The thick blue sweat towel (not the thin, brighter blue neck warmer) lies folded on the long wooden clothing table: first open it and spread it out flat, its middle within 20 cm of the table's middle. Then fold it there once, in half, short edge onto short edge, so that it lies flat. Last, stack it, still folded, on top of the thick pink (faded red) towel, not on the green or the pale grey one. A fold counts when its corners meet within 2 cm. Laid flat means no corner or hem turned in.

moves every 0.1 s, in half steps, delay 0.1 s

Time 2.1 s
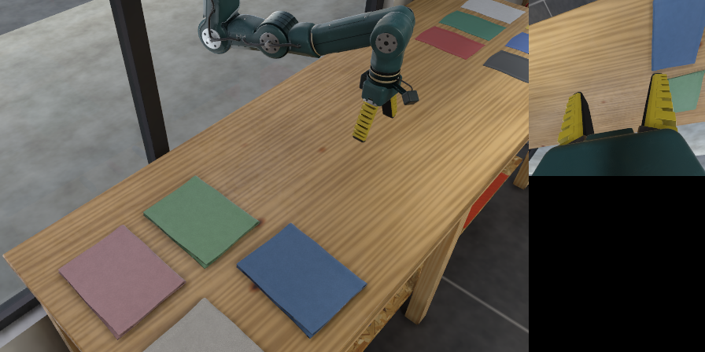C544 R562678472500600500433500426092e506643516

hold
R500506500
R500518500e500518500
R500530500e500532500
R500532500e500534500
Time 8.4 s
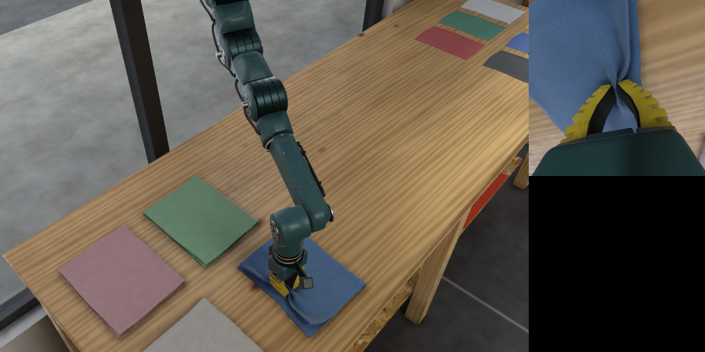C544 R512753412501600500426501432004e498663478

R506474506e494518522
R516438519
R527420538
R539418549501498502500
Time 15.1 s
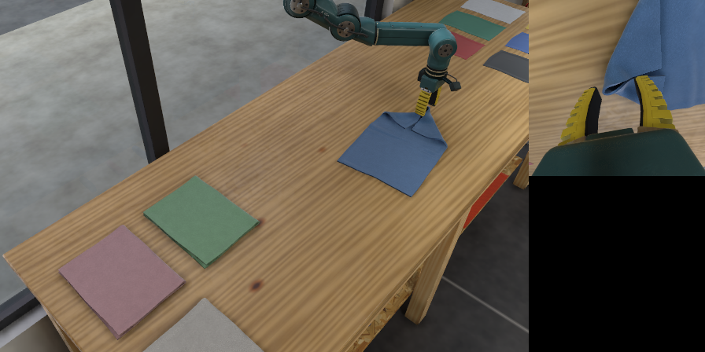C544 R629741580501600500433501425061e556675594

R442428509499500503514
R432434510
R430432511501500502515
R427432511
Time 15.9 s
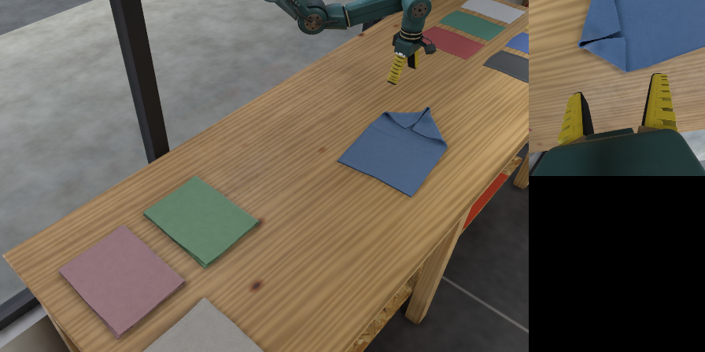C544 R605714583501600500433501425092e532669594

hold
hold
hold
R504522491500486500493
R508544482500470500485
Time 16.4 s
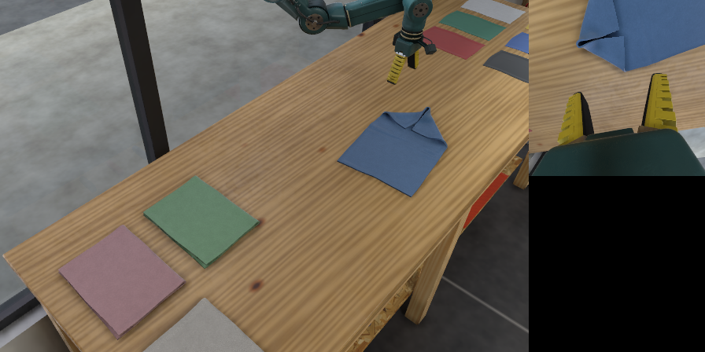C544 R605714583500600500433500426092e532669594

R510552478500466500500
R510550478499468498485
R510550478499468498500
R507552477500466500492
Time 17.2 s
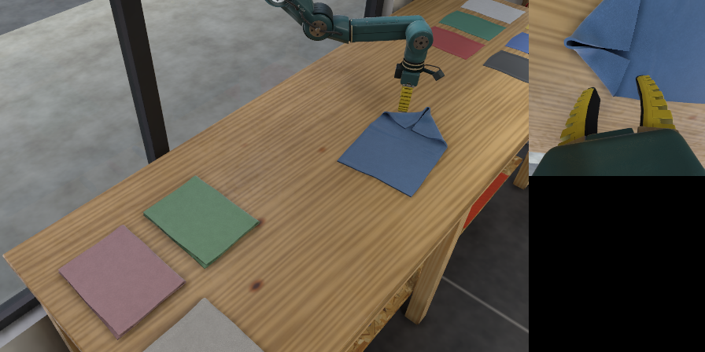C544 R609736574500600500476500403058e537675594

R508550482499470498500
R507548484499476498500
R503544489499486498500
R502536496499496498487
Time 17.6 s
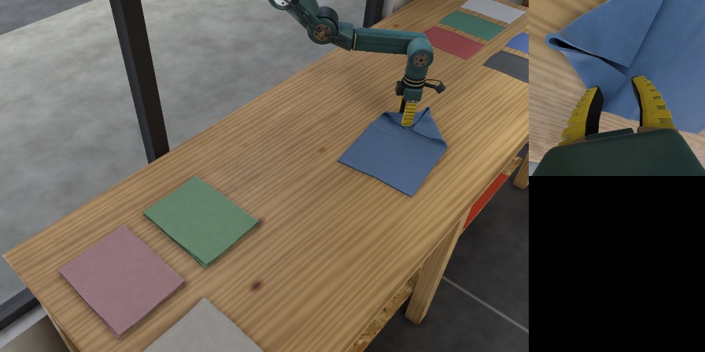C544 R611747570499600500498500400050e541677593

R500520507
R501506513499500498481
R499502514
R498502513500500500490
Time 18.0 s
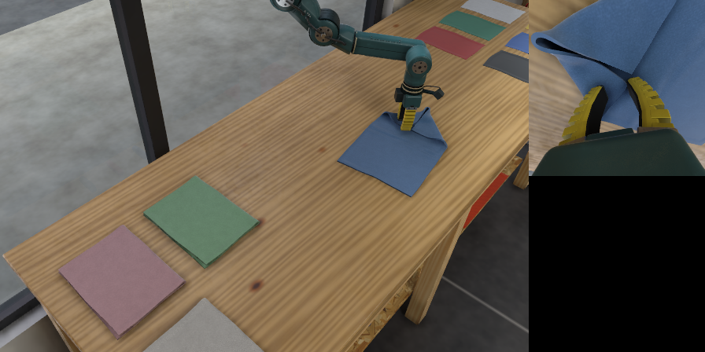C544 R611752571500600500500500400032e541679593

R499502514500500500490
R499502514500500500490
R499502514500500500491
R501502513500500500493
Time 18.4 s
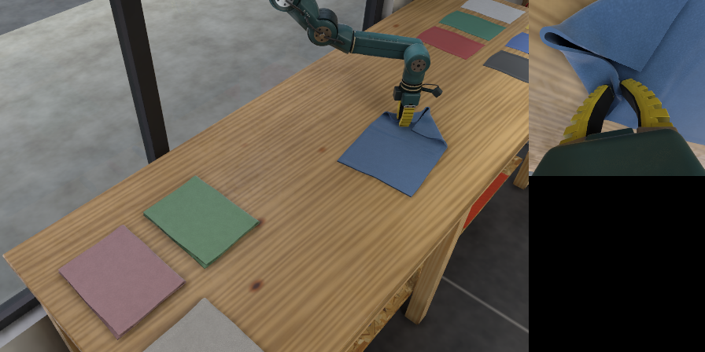C544 R611753574500600499500499400014e540679594

R501500509
R500494504
R499476514
R499462529
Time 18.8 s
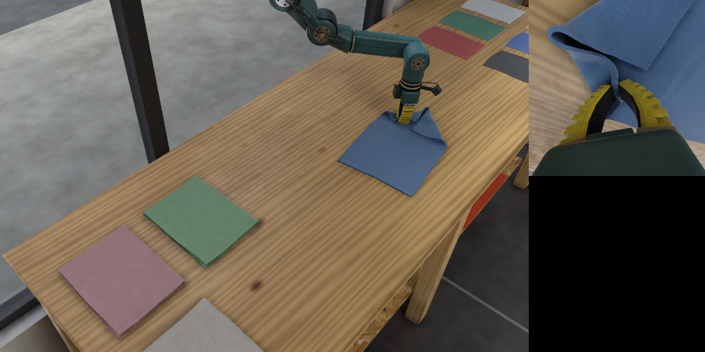C544 R611752576500600499500499400006e540679594

R499466542
R500480551
R500496556
R500508556
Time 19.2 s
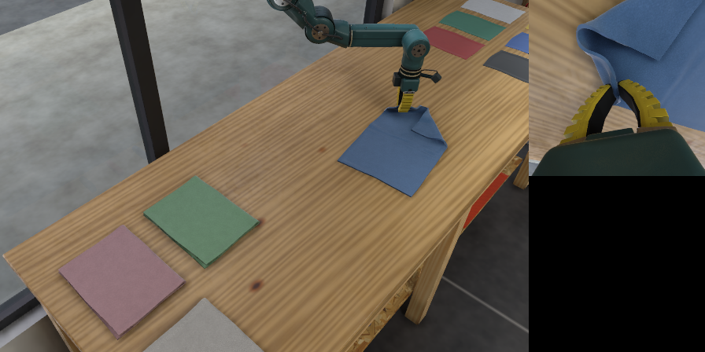C544 R611745584500600499500499400006e537677595

R501522548
R500530539503500501513
R500520523
R500506507500500500532
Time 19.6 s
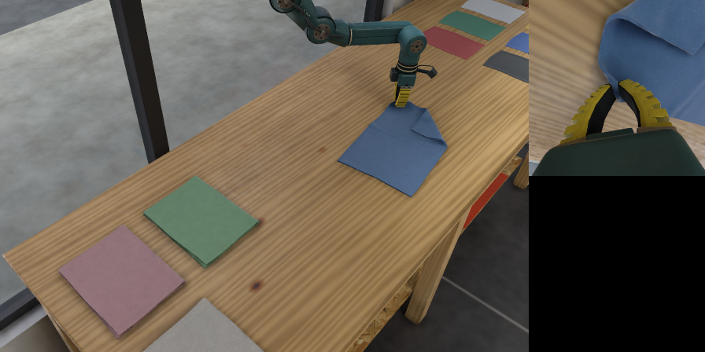C544 R611750595500600499500499400012e537678596

R500496500
R500492500500500500522
R500486500
R501478497
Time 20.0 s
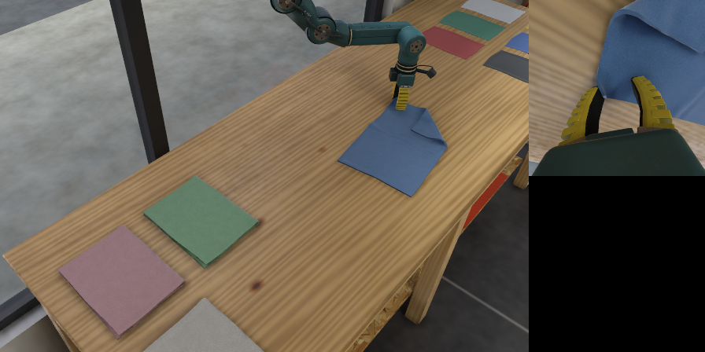C544 R611750596500600499500499400053e537678596

R501458490500506500500
R500444481500512500500
R501454478500522500500
R499476479501532502500
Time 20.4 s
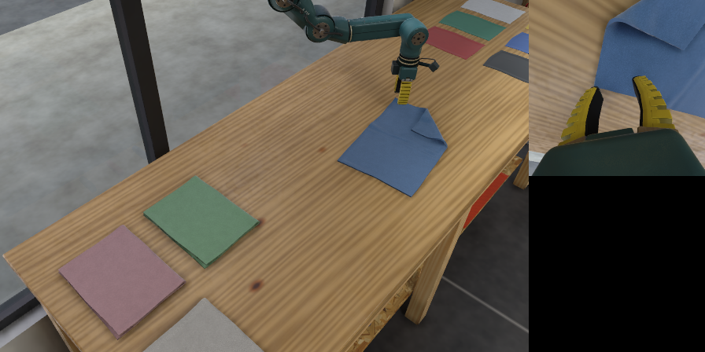C544 R611741594501600500496500400053e536676595

R501488478500536500500
R503490473500538500500
R501490471500536500500
R501488471500536500500
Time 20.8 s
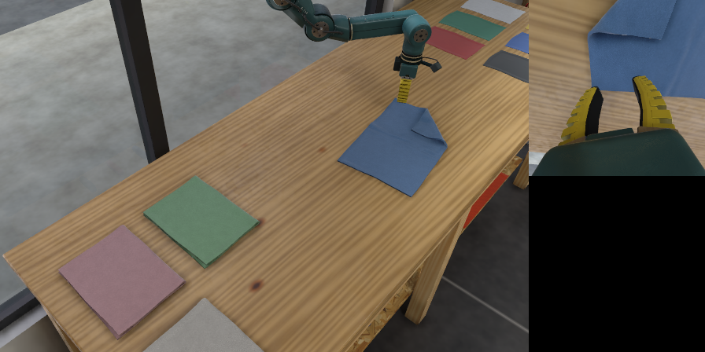C544 R611737589500600500470500405053e536676595

R499488470498536501500
R500490469498536501503
R501490471500536500500
R501490471500536500500
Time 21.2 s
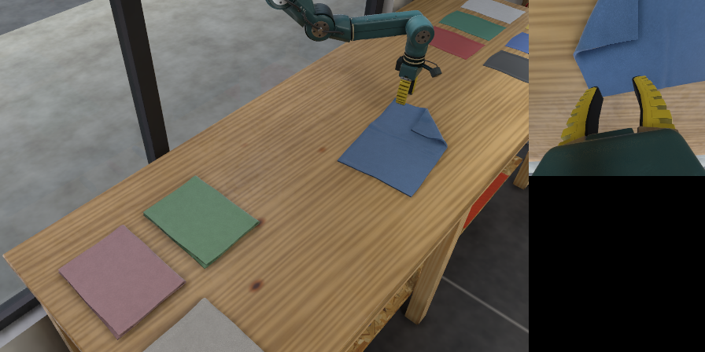C544 R611734582500600500445500417056e537675595

R501488471500536500500
R500488469500536500500
R500490469498536501500
R503490473498534501500
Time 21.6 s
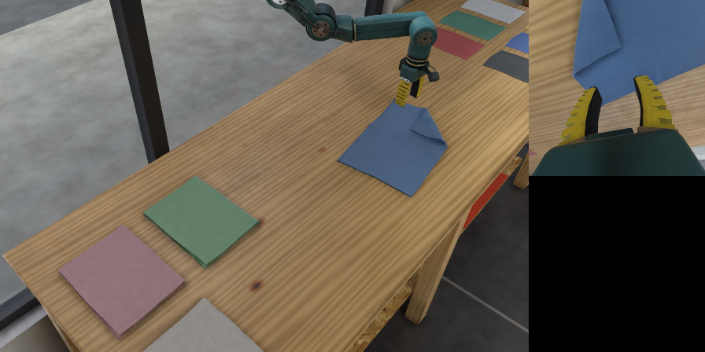C544 R612732576500600500424500435057e539675594

R502494485500520500500
R500498496
hold
R500500500
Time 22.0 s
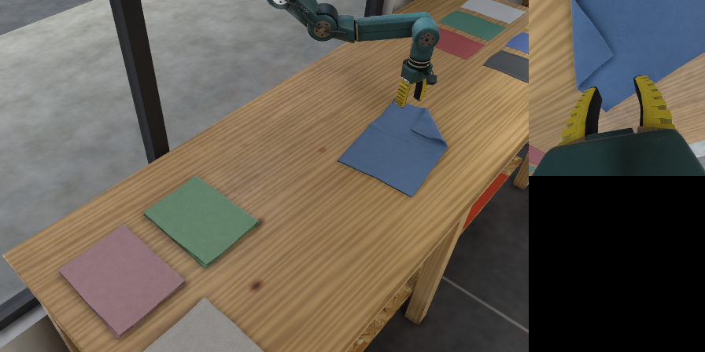C544 R612731572500600500414500448057e540675594

R501502497500502500497
R508516490500514500500
R519532484499526498497
R521538481499532498500
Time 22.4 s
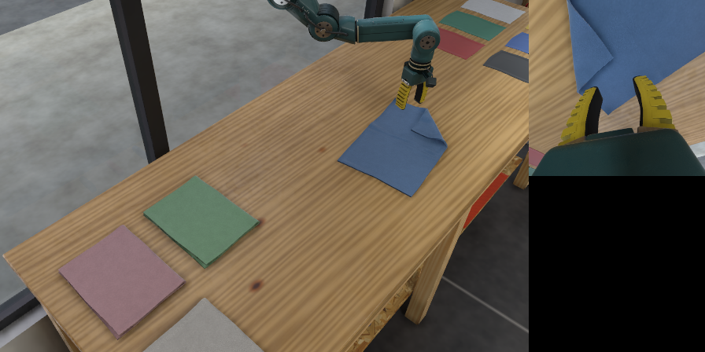C544 R613733570500600500411500455054e541675593

R521538481500532500497
R521538481500532500500
R521538481499530498500
R516540484499528498500
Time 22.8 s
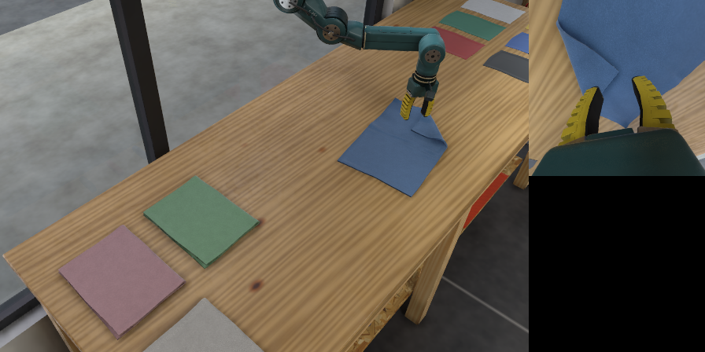C544 R618742566500600500403500478052e547676592

R513538487499522498500
R507538491499512498500
R504534495499504498486
R507522500
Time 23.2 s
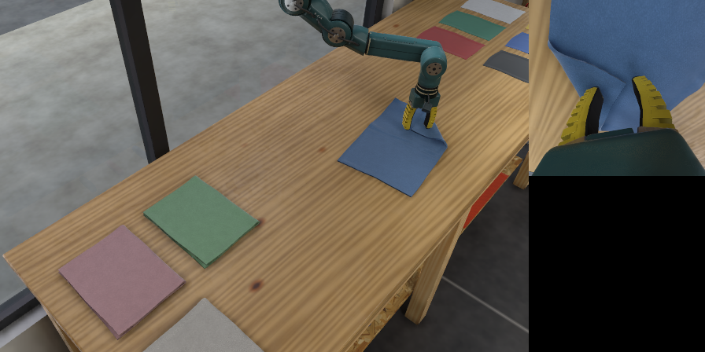C544 R620750563500600500400500491051e552678591

R513506502500500500476
R513500502
R513500502500500500490
R513502502500500500490
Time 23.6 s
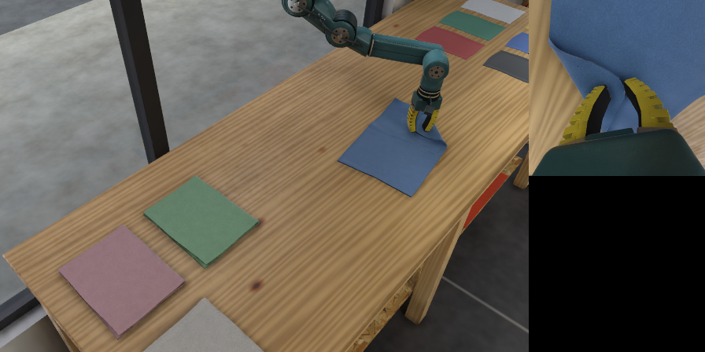C544 R623752564500600500400500491024e554678591

R514502501500500500490
R514504501500500500491
R513502502499500498493
R508498502
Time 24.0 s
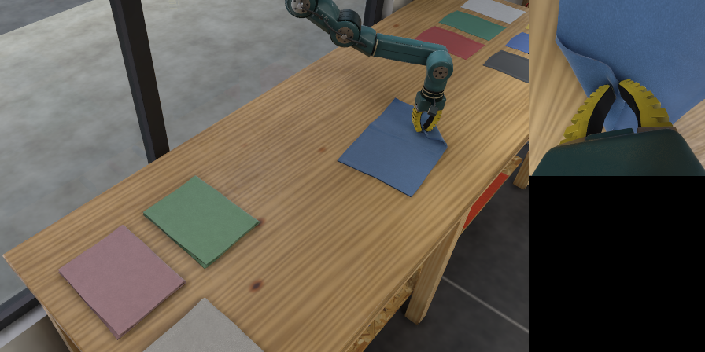C544 R626753564500600500400500491007e557678590

R505492501
R519476500
R534462503
R551464504
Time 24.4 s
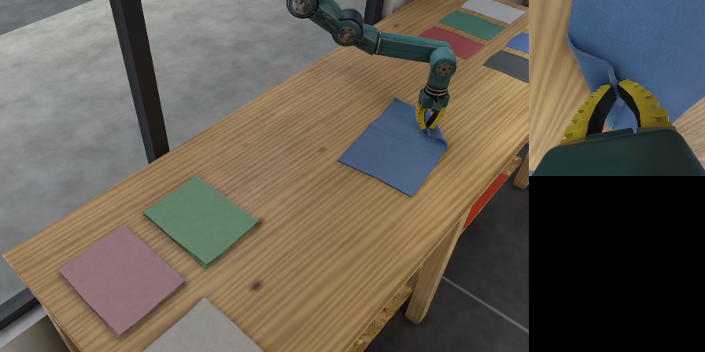C544 R628750564501600499400501491005e559677590

R560478506e561470496
R564494506
R564506506
R557522506
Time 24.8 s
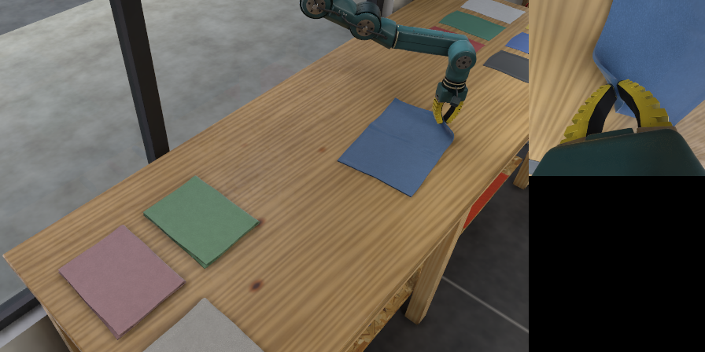C544 R642746566500600499400500491005e571672590

R547530505500500500515
R524520502
R509504499499500498538
R500498500
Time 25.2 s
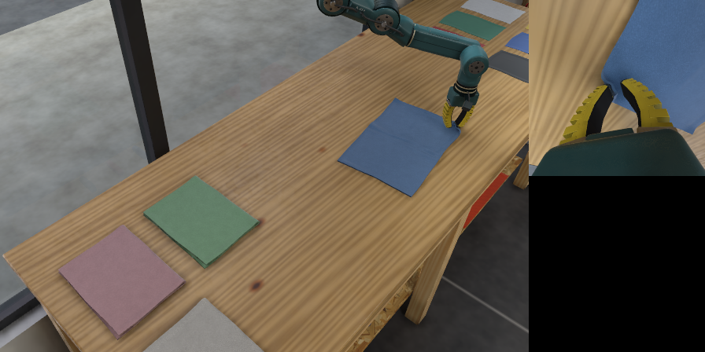C544 R650750566500600499400500491024e583667589

R500494500499500498522
R500486500
R497478499500498500500
R486454499501494502500
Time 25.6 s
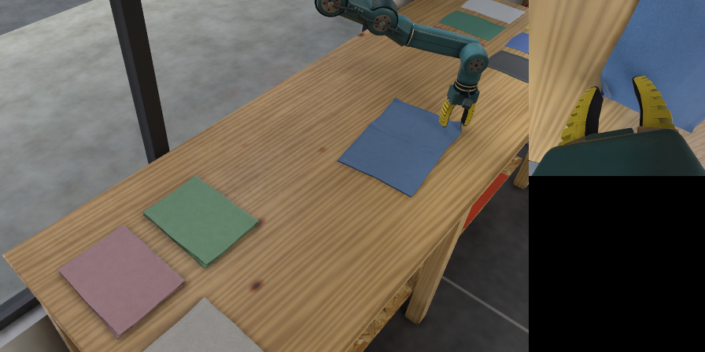C544 R650748566501600499400500491053e582668589

R471432499500492500507
R443438499500482500500
R420454499501474502506
R409460496501470502500
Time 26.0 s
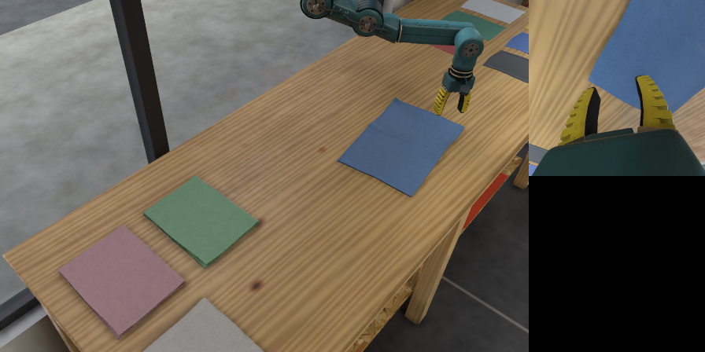C544 R641735566501600499402501481064e572669590

R406460495501468502506
R405460496500468504500
R407460497500468504506
R409460496501468502500
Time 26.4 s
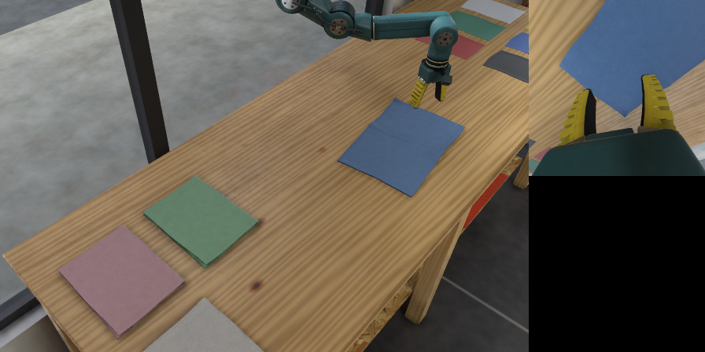C544 R621726565501600499409501458077e552672591

R405462496501470502506
R406460498499470503500
R407460497500468504506
R407460497500468504500
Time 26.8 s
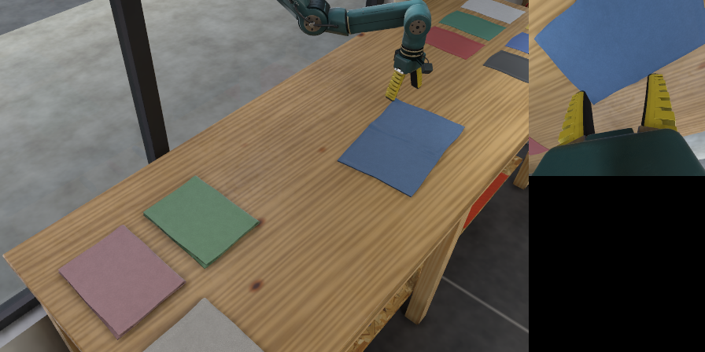C544 R601717565502600499421501438088e534670594

R413462498499472503500
R445478498501482502500
hold
R500500500
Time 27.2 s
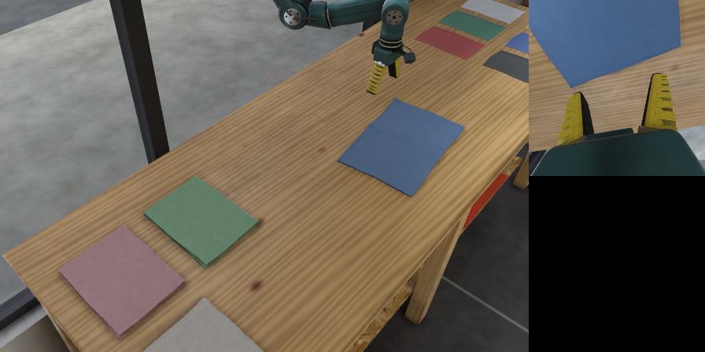C544 R586710564501600499433500426092e520667598

hold
R497504495498500501493
R494526466500498500500
R492548435501496502487
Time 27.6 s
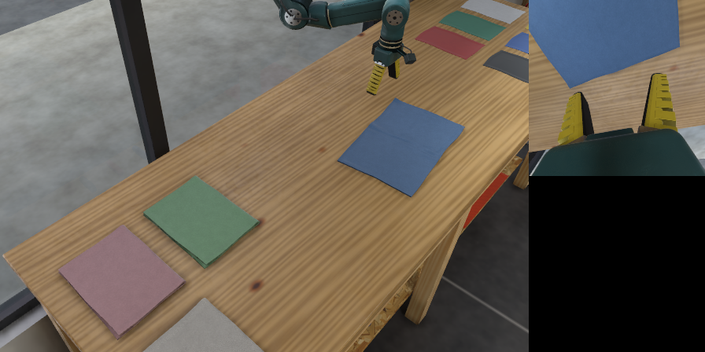C544 R586711563501600499433500425089e520667598

R491556422
R490558420500496500492
R489560418
R490558417497496499492
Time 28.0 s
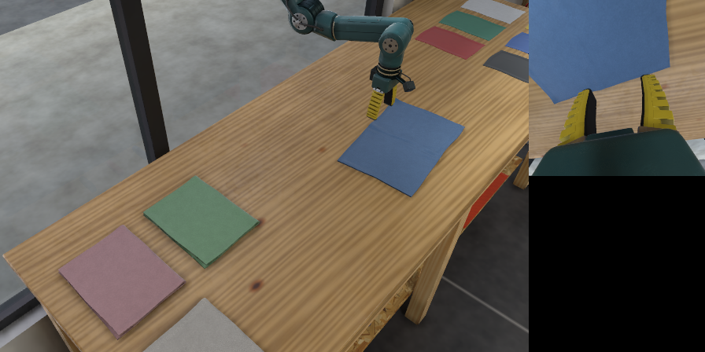C544 R584724546500600501436501424072e528671597

R490558420
R490558420497496499491
R490558420498496501500
R490558420498496501493
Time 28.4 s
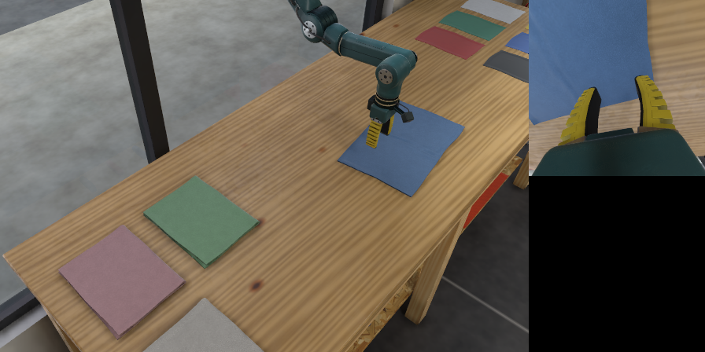C544 R582737528500600501438501422058e537674590

R491556426497496499500
R491554438496496500500
R495550464
R500542488497500499486
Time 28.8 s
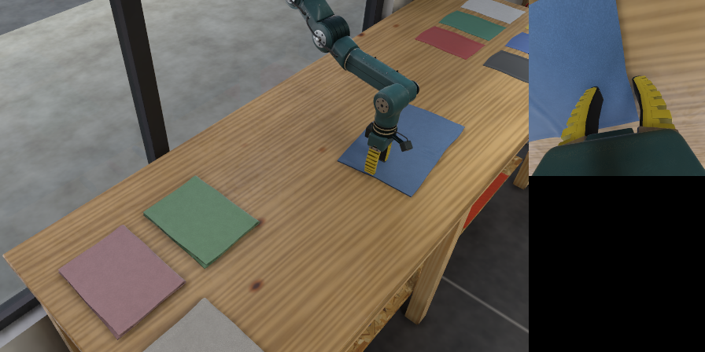C544 R580749514499600501440500420053e545677579

R503524505
R506508510500500500480
R507502512
R509502511498500501490
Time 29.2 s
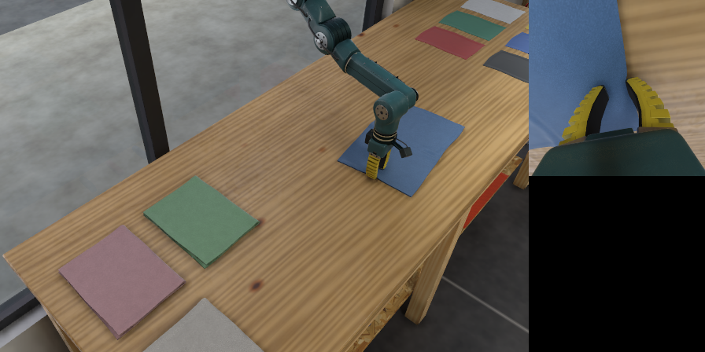C544 R581753515499600500440500420029e546678578

R509504511498500501490
R510504513500500500490
R510504513499500498490
R507504512500500500492
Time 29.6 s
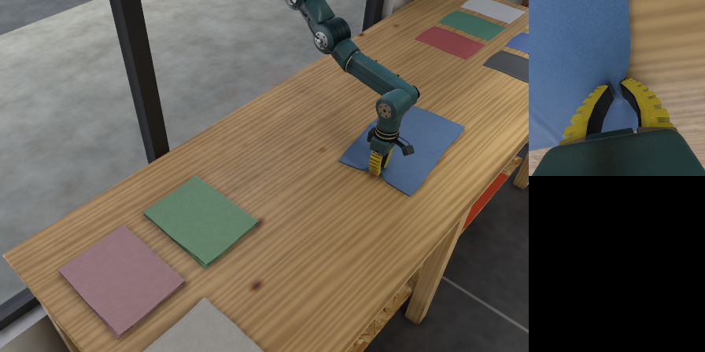C544 R583754517499600500440499420013e546678580

R504500507500500500495
R502492503
R505464509e492506510
R514436515e490502515
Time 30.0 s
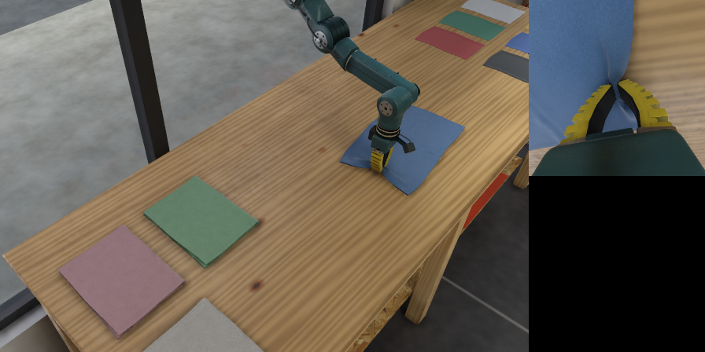C544 R583752519499600499440499420005e545678581

R520426525
R523434531
R515462521
R507486508
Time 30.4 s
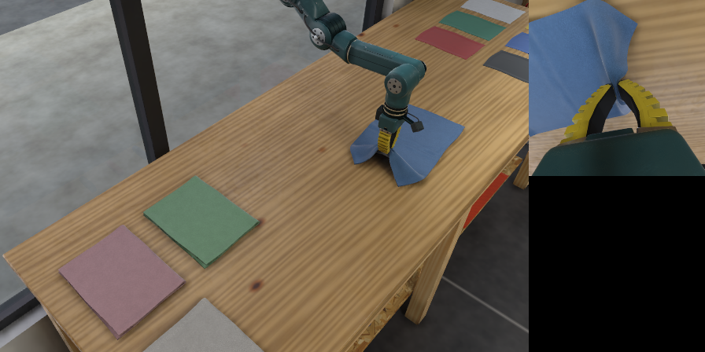C544 R588738524499600499440499420005e543677585

hold
R500500500
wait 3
R499500498
hold
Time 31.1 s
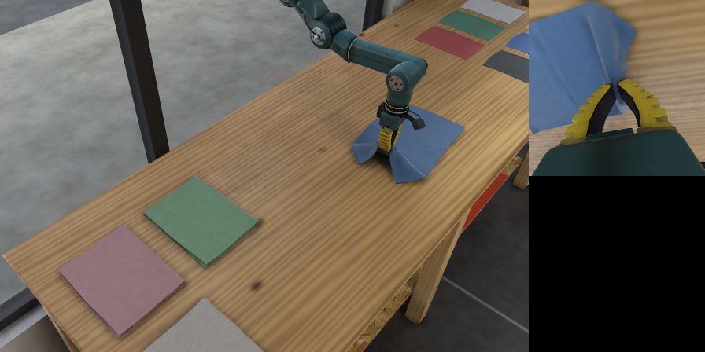C544 R588737525499600499440499420005e543677585

hold
hold
R522478529
R544458558
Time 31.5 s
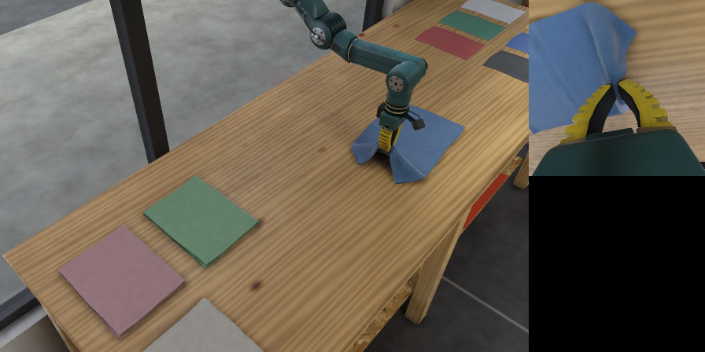C544 R588737525499600499440499420005e543677585

R552458572
R552468572
R553478573
R555486577
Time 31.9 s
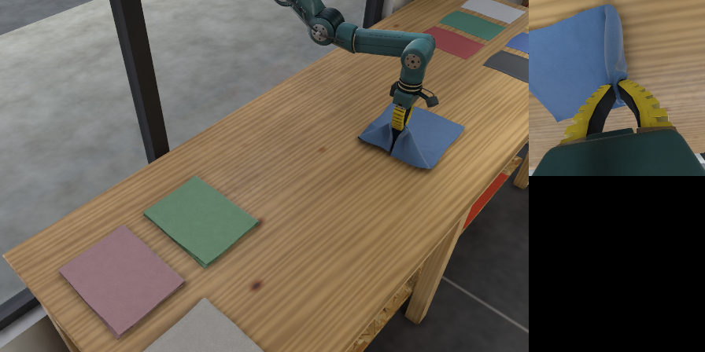C544 R600728540499600499440498420005e543675589

R556494578
R558502577
R555512577
R554520575
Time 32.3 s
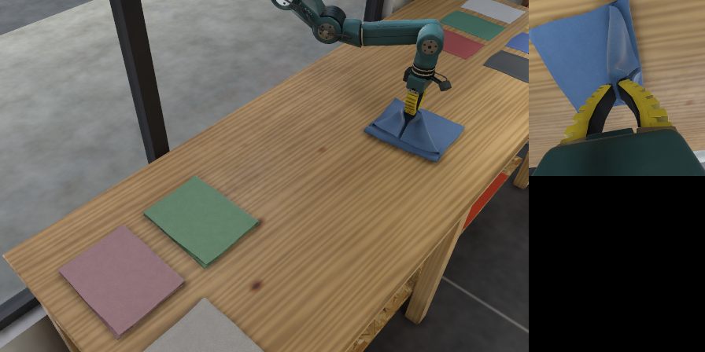C544 R612728557499600499440498420005e545675591

R553530573
R551538570
R545550564
R541562557
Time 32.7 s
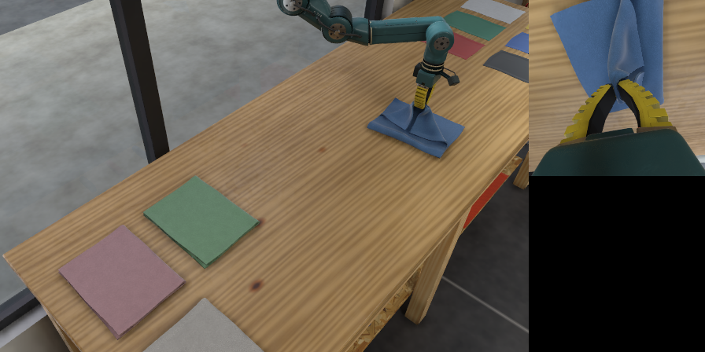C544 R623735573499600499440498420005e551676593

R531576544
R523578531501500497517
R511548514
R505512504502500499540
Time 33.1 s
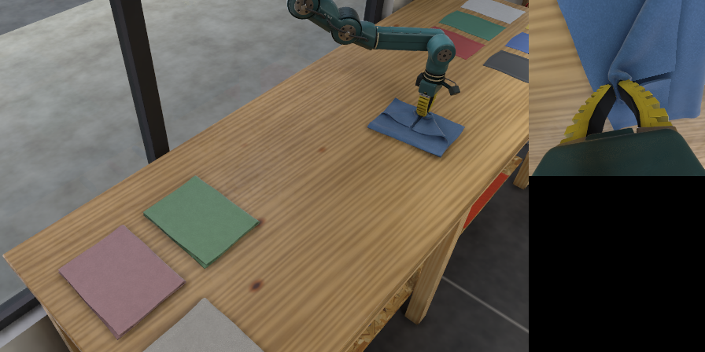C544 R629750582498600499440498420005e558678595

R500496500502500499540
R500494500502500499540
R500490500500500500540
R499478498499500498540
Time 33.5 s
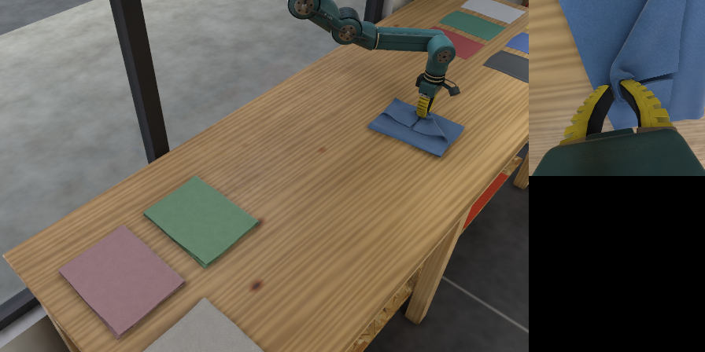C544 R630750582499600500440499420013e558678595

R488452500500500500532
R475430501500502500531
R456430500500504500500
R436444501501506502515
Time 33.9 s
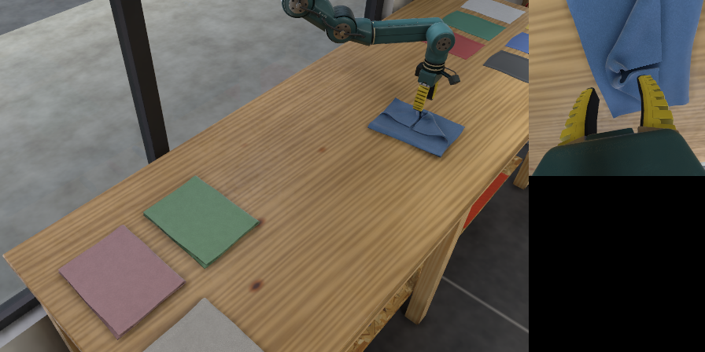C544 R626738582500600500439500421069e554677595

R426448500499506503500
R423448499499506503515
R421448500501508502500
R426452500501508502500
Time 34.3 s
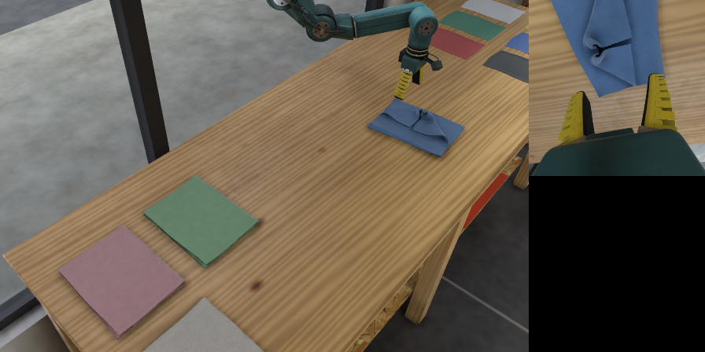C544 R610726582500600500435500424092e538676595

R454470502
R486490499
hold
hold
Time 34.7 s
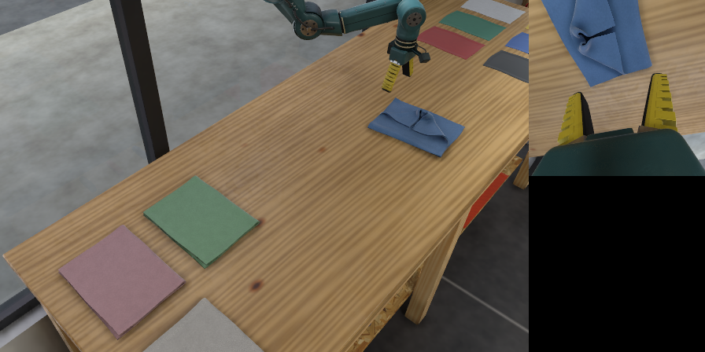C544 R602721582500600500433500426092e529674594

R513522483500516500491
R529540467500532500483
R537546460500536500500
R534546459500536500482
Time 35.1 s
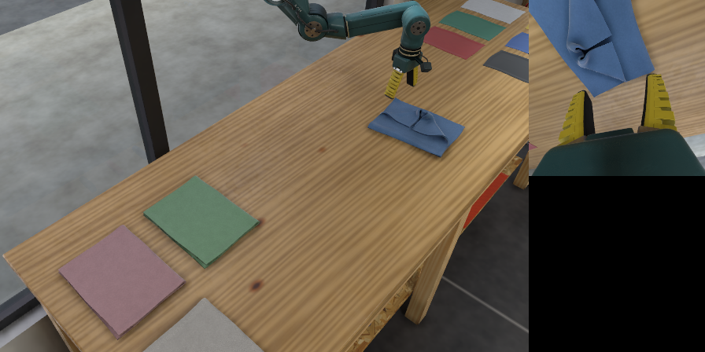C544 R606726577499600500423499437078e533675594

R534546459497538499500
R536546458497538499489
R536546458499536498500
R536546458499536498490
